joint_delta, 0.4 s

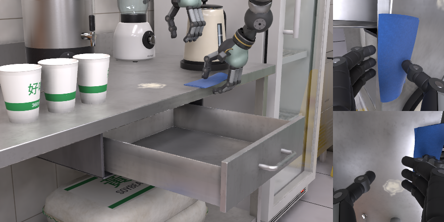R joints -48 133 41 103 -69 16 3, 543 -370 958, 8 -8 -99, -70 70 -11, 44, tips 0 -32 145, 23 30 146, 0 30 147, -23 30 146. L joints 90 -15 -109 88 -50 -30 -37, 465 -272 827, 41 -41 -81, 58 -57 58, 43, tips 0 32 145, 23 -29 147, 0 -29 147, -23 -29 147. Torso joints 680. Camera 801 1039 1090, -14 -96 -25, -99 15 0

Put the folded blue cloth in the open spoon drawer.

R500500500500500500500501t500500500i500500500m500500500r500500500 L505501505499497504499485t500492500i500508500m500508500r500508500
